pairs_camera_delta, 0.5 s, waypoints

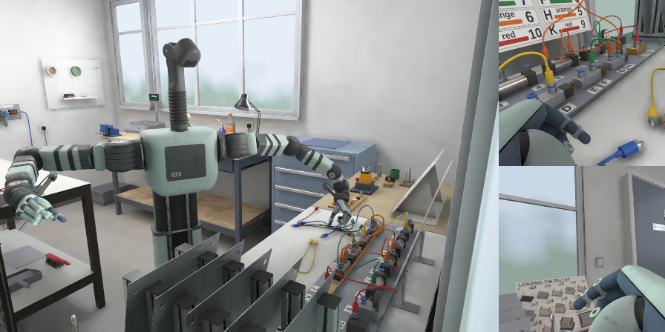R -448 121 804, 89 45 -11, -1 -23 -97, 17, tips 12 19 104, 13 60 105, 6 36 62, -8 34 55. L 348 242 1423, -57 80 -16, -50 -19 85, 16, tips 13 -19 105, 13 -59 106, 6 -36 62, -8 -34 55. Base. Camera 632, -1 -97 -25

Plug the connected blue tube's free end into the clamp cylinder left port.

R: position x=+0 y=+0 z=+0 rotation rx=+0.0 ry=+0.0 rz=-0.1 grip=-1 thumb thumb_x=+0 thumb_y=+0 thumb_z=+0 index index_x=+0 index_y=-1 index_z=+0 middle middle_x=+0 middle_y=+0 middle_z=-1 ring ring_x=+0 ring_y=+0 ring_z=+0 | L: position x=-30 y=+22 z=-19 rotation rx=+0.0 ry=-3.3 rz=-0.8 grip=-1 thumb thumb_x=+0 thumb_y=+0 thumb_z=+0 index index_x=+0 index_y=+0 index_z=+0 middle middle_x=+0 middle_y=+0 middle_z=+0 ring ring_x=+0 ring_y=+0 ring_z=+0 | base forward=+0 left=+0 turn_left=+0.0
